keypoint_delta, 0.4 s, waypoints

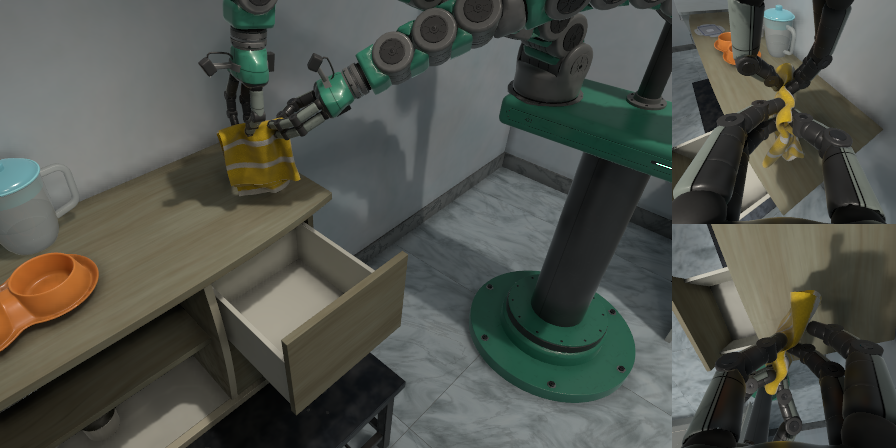R -168 424 796, -13 99 -7, -54 -1 84, 8, tips 0 -5 144, 12 32 146, -12 8 148. L -114 428 811, -88 45 -14, -17 -3 98, 0, tips 0 8 146, 12 -7 147, -12 -7 147. Camera 1407, -1 64 77, 100 2 0

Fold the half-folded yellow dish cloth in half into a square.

R500500500497500506504501492t500508496i500500500m500487495 L501499495504508503503508503t500481490i500515493m500515493
